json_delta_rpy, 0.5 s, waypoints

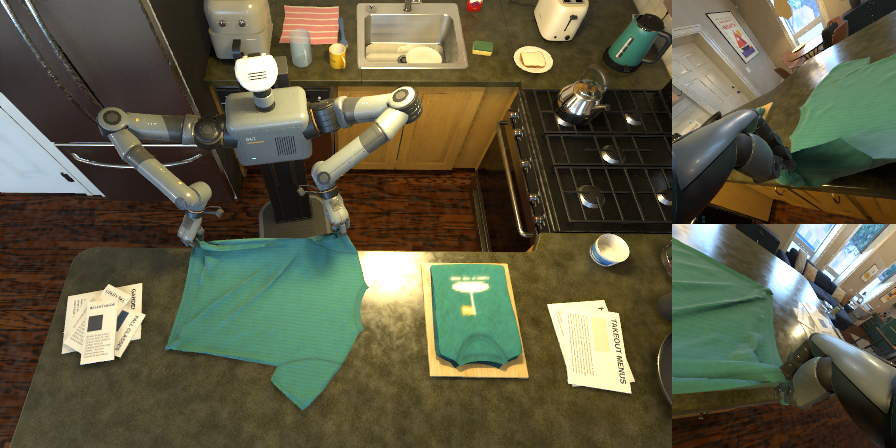R 378 -325 76, 0 0 -100, 74 -67 0, 0, tips 16 37 124, 24 51 124, 6 50 126, -14 43 56. L 438 188 151, 17 1 -99, -92 -36 -16, 0, tips 12 -49 119, 22 -35 118, 6 -64 127, -13 -48 119. Base. Camera 1079 116 1459, -45 5 -89, 14 99 -1

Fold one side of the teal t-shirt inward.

{"right": {"position": {"x": 4.7, "y": -3.3, "z": 7.8}, "rotation": {"roll": 0.0, "pitch": 0.0, "yaw": 0.1}, "thumb": {"thumb_x": 6.8, "thumb_y": 40.5, "thumb_z": -22.5}, "index": {"index_x": -1.9, "index_y": -19.1, "index_z": -9.6}, "middle": {"middle_x": 0.0, "middle_y": -21.9, "middle_z": -14.1}, "ring": {"ring_x": 0.2, "ring_y": -0.5, "ring_z": 0.2}}, "left": {"position": {"x": 65.8, "y": -24.3, "z": 32.2}, "rotation": {"roll": 0.7, "pitch": 1.9, "yaw": -5.5}, "thumb": {"thumb_x": 9.9, "thumb_y": -28.2, "thumb_z": -17.1}, "index": {"index_x": -0.8, "index_y": 9.8, "index_z": -6.2}, "middle": {"middle_x": 0.0, "middle_y": 19.1, "middle_z": -8.7}, "ring": {"ring_x": -0.3, "ring_y": 0.2, "ring_z": -0.1}}, "base": {"forward": 0.1, "left": 0.0, "turn_left": 0.0}}
